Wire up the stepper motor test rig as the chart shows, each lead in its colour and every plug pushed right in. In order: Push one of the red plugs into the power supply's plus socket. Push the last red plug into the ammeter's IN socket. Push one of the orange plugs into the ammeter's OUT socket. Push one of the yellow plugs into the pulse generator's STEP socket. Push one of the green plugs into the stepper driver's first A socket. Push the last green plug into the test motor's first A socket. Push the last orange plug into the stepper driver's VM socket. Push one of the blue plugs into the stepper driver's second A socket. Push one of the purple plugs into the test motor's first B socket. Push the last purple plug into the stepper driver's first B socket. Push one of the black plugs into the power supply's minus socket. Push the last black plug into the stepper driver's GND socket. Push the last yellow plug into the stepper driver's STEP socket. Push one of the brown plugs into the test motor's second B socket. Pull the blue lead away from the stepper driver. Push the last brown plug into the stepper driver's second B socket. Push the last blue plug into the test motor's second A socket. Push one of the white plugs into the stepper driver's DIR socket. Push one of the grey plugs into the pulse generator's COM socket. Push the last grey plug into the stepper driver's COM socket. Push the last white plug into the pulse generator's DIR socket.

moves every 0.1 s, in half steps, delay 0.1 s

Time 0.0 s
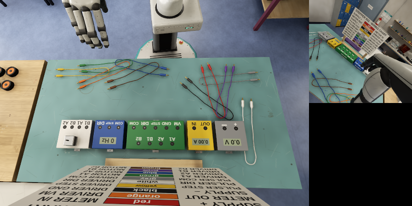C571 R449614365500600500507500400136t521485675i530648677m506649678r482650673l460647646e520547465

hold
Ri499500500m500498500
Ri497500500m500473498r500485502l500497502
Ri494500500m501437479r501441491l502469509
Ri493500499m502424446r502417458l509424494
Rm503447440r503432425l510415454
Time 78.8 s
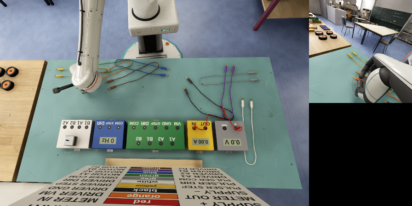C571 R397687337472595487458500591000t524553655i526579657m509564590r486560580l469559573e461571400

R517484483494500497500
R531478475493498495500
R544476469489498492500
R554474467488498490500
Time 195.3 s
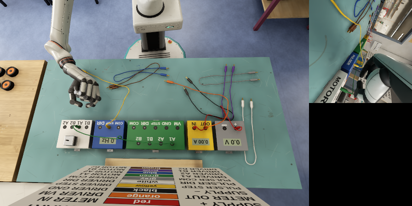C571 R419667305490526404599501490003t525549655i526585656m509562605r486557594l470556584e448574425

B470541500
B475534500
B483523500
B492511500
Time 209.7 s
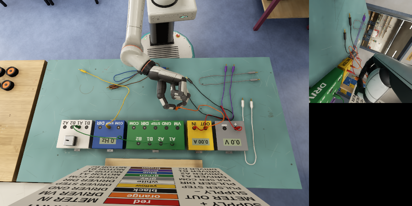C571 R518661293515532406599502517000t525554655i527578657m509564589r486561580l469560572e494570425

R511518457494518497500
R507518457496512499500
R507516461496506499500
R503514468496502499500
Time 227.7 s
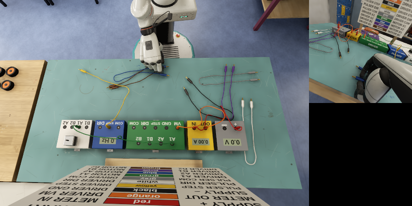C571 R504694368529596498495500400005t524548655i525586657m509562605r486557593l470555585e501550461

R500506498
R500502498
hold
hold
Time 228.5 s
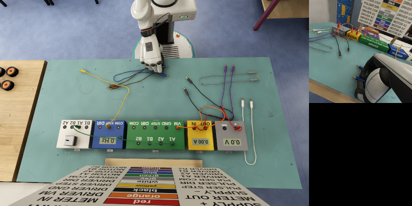C571 R504695368529596498495500400000t524552654i526582657m509562605r486557593l470555585e501551460

Rt500503500i501494499
Rt500499500i500499499
Rt500501498i500498498m500500498r500500499l500500498
Rt500503498i500497498m500499495r500500496l501500496
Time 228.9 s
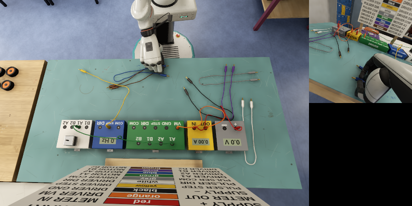C571 R504695368529596498495500400000t524552655i526579657m509562605r486557593l470555585e501551460

hold
Rm500500495r500500496l501501496
Rt501504499i501497499m500500495r500500496l501501496
Rr500500496
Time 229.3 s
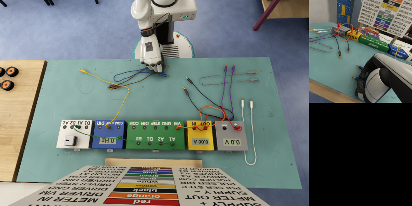C571 R504695368529596498495500400000t524553654i526578656m509561598r486557588l471556579e501551460

Rm500500496r500501496l500500497
Rm500501496r499501497l500501497
hold
Rm500502498r499502498l500501498
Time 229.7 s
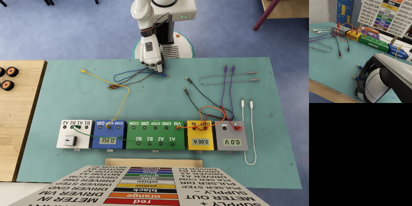C571 R504695368529596498495500400000t525553655i527578657m509562593r486557584l470557576e501551460

hold
hold
R500492502i500497499r500502499l500501499
R500486502
R500484502
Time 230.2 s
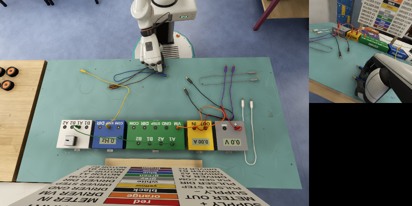C571 R504694368529596498495500400000t525553655i526578657m509563592r486560582l469559574e501550461

R500484502
R500482502
R500482500
R500488500
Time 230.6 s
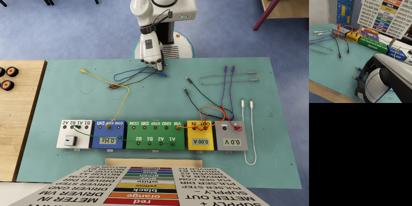C571 R504690368529596498495500400000t525553655i526578657m509563592r486560582l469559574e502549465

hold
hold
R496486499498500500500t500505497i501495498l501500501
R492470499493500503500t501509496i502492496
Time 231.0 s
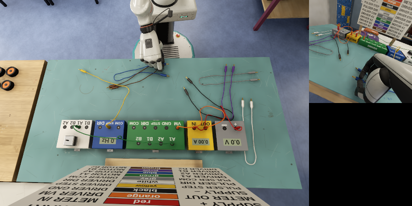C571 R503688368529596498495499400000t525554655i526578657m509563592r486560582l469559574e503549466

R488454496487496506500t501511494i502489494m500500499l501500500
R485444491484492510500m500500498r500500498l500500499
R484438485482488511500t501512494r500501498
R487436482480486513500l500500499
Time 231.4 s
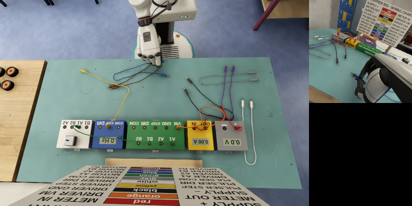C571 R500677365523597488501487401000t525554654i526578657m510563590r486561581l469559573e506548476

R491438480479484515500m500501499
R493442481481484515500
R495444481481484515500
R497446483483482515500
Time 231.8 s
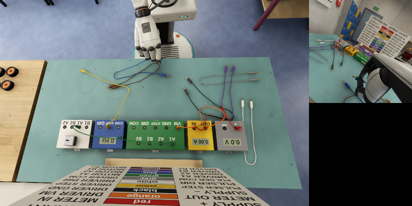C571 R498664360513596475515473405000t525554654i526578657m510564589r486561580l469559573e508547483

R499448482483482515500
R497450479483482517500
R498456477483482517500
R498458475483482515500
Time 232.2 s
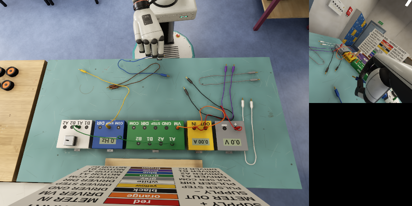C571 R497653355504593464532465412000t525554654i526578657m510564589r486561580l469559573e510547486

R500460476483482515500
R502462478483482517500
R502462476483482517500
R502462474485482518500
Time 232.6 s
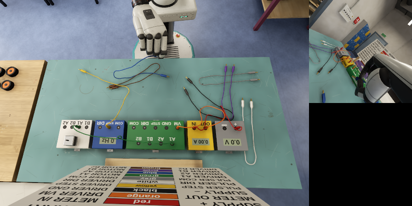C571 R497644349498588453549460423000t525554654i526578657m510564589r486561580l469559573e510547486

R502466474485482516500
R506468475485480516500
R507468473483482517500
R509466473483482517500
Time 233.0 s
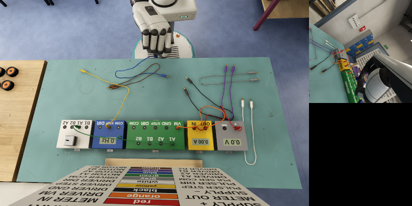C571 R498636342493582443565460435000t525554654i526578657m510564589r486561580l469559573e509547484

R513468472485482516500
R513468470485482516500
R515470470483480517500
R515472470483480517500
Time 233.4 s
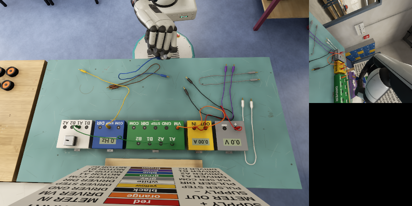C571 R500629334492573432578463450000t525554654i526578657m510564589r486561580l469559573e507547480

R517474468483482515500
R521478469483482515500
R523478469483480515500
R525478470483480515500
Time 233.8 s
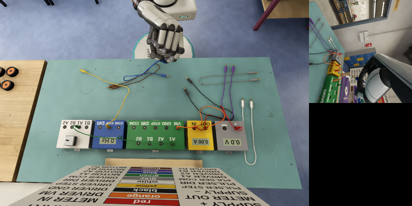C571 R505623327494563423589469467000t525554654i526578657m510564589r486561580l469559573e506548475

R525480470481482515500
R527484470481482515500
R531486471483480515500
R536490469484480513500
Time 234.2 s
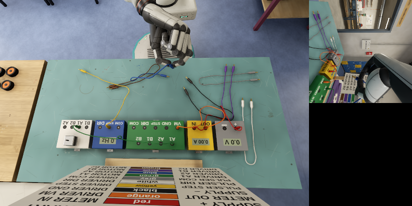C571 R512619319498552415596478484000t525554654i526578657m510564589r486561580l469559573e505548469

R540492470482480513500
R540492470482480513500
R545494471482478513500
R548496470482478511500
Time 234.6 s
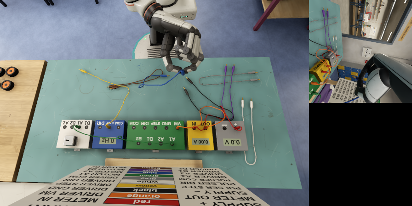C571 R522617311507541409599487502000t525554654i526578657m510564589r486561580l469559573e504550461

R552502470482478511500
R553506472484480510500
R548508480487482508500
R541506485489484506500
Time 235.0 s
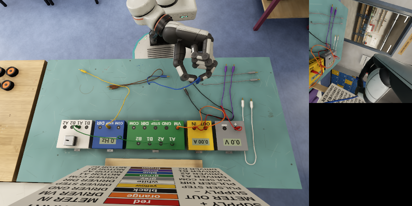C571 R534618305518531407598497518000t525554654i526578657m510564589r486561580l469559573e504553452

R532504491491490503500
R525500494494492501500
R514500500
hold
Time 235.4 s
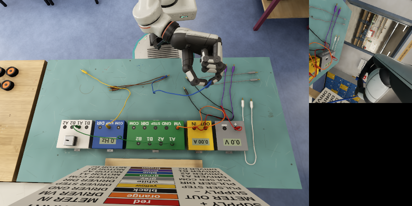C571 R540618303523527407597500524000t525554654i526578657m510564589r486561580l469559573e504554448

hold
hold
hold
hold
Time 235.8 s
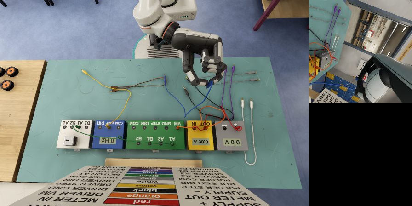C571 R540618303523527407597499524000t525554654i526578657m510564589r486561580l469559573e504554448

R498496502
hold
R497498504500500502500
hold
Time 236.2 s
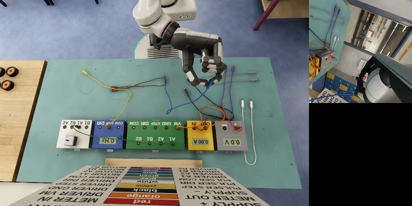C571 R540618303523527407597500524000t525554654i526578657m510564589r486561580l469559573e504554448

hold
hold
R496508501502500498500
R492522501504500499500
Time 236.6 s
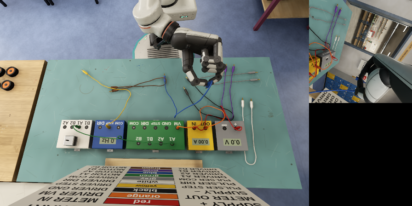C571 R540619303523528407597500524000t525554654i526578657m510564589r486561580l469559573e504554448

R486536502506502499500
R479546503508502499500
R469552503509502497500
R462558500511502498500i502490496r499500499l500501499
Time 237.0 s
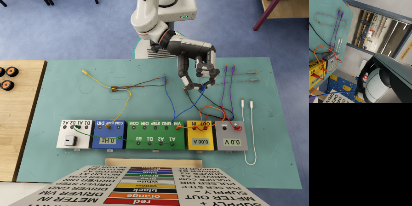C571 R535630303522533408597497523000t525554654i526578657m510564589r486561580l469559573e502556444

R456558495511504498500
R451556490508504499500
R450554485506504499500
R446552483507504497500
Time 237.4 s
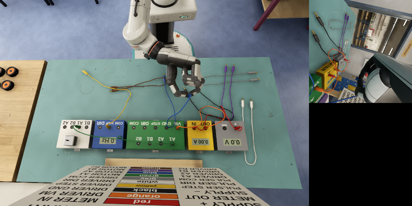C571 R525643300521539410598494520000t525554655i526577657m509564589r485561579l468560572e498561436

R446546481507504497500
R443538476
R446534469500504500500
R447534463
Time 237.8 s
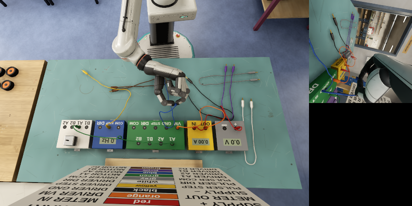C571 R513653294520541411598492518000t525554655i526577657m510564589r485561579l468560572e492568427

R452530457498502502500
R457526452494502501500
R466522448491500503500
R473520445491498503500
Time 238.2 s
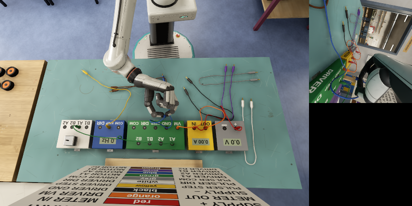C571 R503659283519538410598494518000t525554655i526577657m509564589r485561579l468560572e486579418

R479516444489498502500
R485516445489498504500
R491516448489498504500
R498514453489498502500
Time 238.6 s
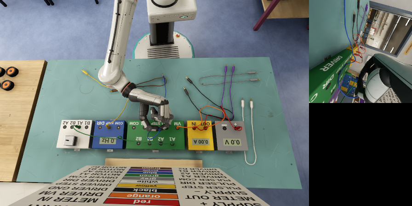C571 R499663271521533408598497521000t525554655i526577657m509564589r485561579l468560572e483592409

R502514462489498502500
R507510471491498503500
R508508479493498503500
R504506487
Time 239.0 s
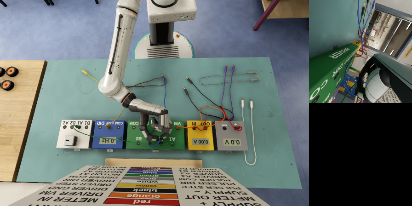C571 R500666263523528407597500524000t525554655i526577657m509564589r485561579l468560572e483601405

hold
R500496500498500500500
hold
hold
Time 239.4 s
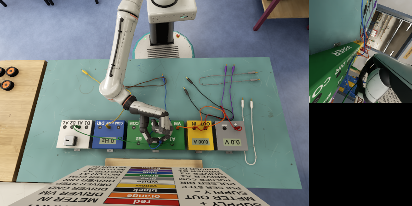C571 R500666262523527407597501524000t525554655i526577657m510564589r485561579l468560572e483603404

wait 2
R502498502
hold
R502498500
hold
R502498502
hold
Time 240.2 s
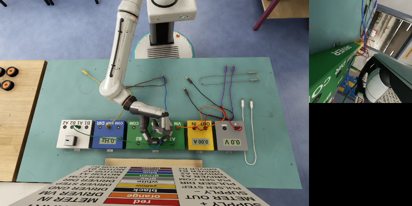C571 R500667262523527407597501524000t525554655i526577657m509564589r485561579l468560572e483603404

hold
R500500502
R500504500
R500506502
R500508502502500500500
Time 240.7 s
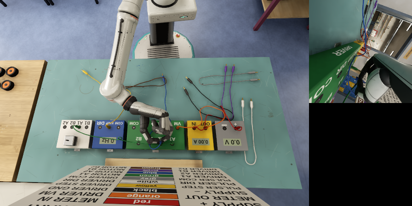C571 R500668262523527407597501524000t525554655i526577657m510564589r485561579l468560572e483604404

R500510502
R500512500
R500510500502500500500
R500506502
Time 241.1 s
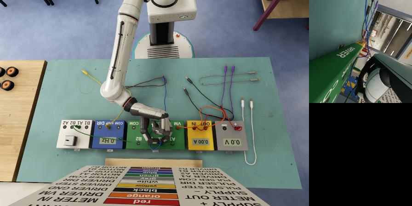C571 R500671262523529407597501524000t525554655i526577657m509564589r485561579l468560572e482606403

R500504502
R502506502
R502504502
R502504502
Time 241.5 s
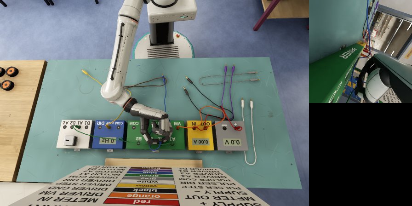C571 R500672262523529407597500524000t525554655i526577657m509564589r485561579l468560572e482606403

R500502500i502488493
R500502500
R500504502
R502504502
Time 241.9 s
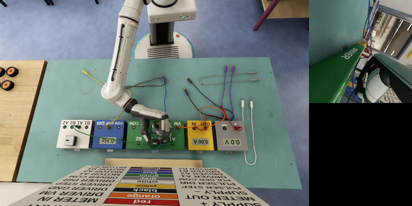C571 R500673261523529407597500524000t524554655i526577657m510564589r485561579l468560572e482607402

R502504502
R502506502
R499506504
R499502504
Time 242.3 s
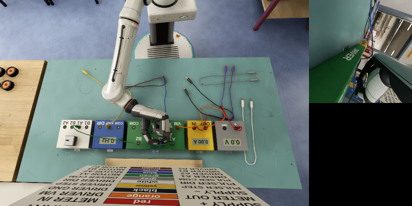C571 R501674261523529407597500524000t524554655i526577657m510564589r485561579l468560572e482608402

hold
R499500504
hold
hold
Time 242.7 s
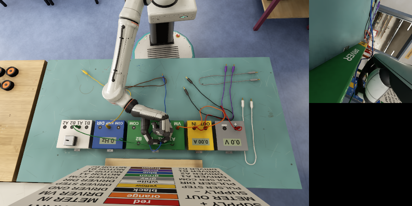C571 R501674261523529407597500524000t524554655i526577657m510564589r485561579l468560572e482608402

R499502504t502517491i503483490l501499501
R499504504t503521489i504479487
R499508504t503521488i503478486l501500500
R497510506t503522488i501477484
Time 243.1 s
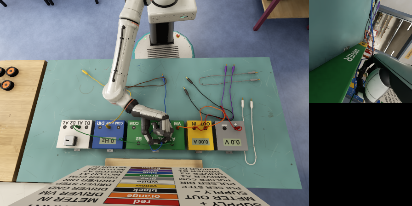C571 R501675261523529407597500524000t523555655i528578658m510564589r485561580l468559573e482608402

R497510506
R499510504
R499512504
R499514504
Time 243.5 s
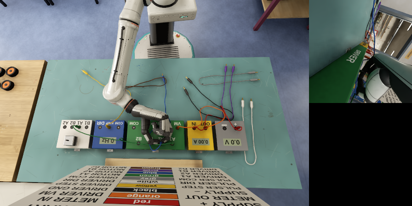C571 R501676262523528407597500524000t523555655i526578658m510564589r485561579l469560572e482609402

R499514504
R500516502
R500516502
hold
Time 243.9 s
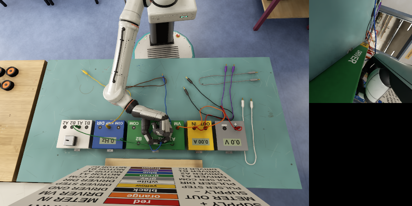C571 R501678262523529407597500524000t523555655i526578658m510564589r485561579l469560572e482610401

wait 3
R499508504t504518490i504481488m500500499
R499506504t504514493i503485491r500501499
R499502504t504511495i503487493
R499500504t503509496i502489494
R497500504t502508496i500491494
